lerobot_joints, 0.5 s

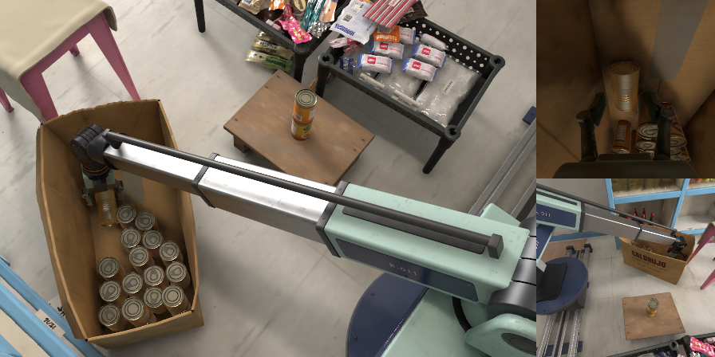R joints -10 62 264 264 13 -65 38, 893 195 82, -8 20 -98, -56 -82 -12, 65. Torso joints 275. Base. Camera 236 375 1484, 24 -33 -92, -77 -63 3
{"j1.pos": -9.9, "j2.pos": 62.3, "j3.pos": 264.0, "j4.pos": 264.0, "j5.pos": 13.3, "j6.pos": -65.4, "j7.pos": 37.9, "grip.pos": 67, "t1.pos": 274.6, "forward.pos": 0.0, "left.pos": 0.0, "turn_left.pos": 0.0}

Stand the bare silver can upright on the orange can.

{"j1.pos": -10.0, "j2.pos": 61.5, "j3.pos": 266.2, "j4.pos": 266.2, "j5.pos": 13.4, "j6.pos": -64.7, "j7.pos": 37.9, "grip.pos": 67, "t1.pos": 274.7, "forward.pos": 0.0, "left.pos": 0.0, "turn_left.pos": 0.0}
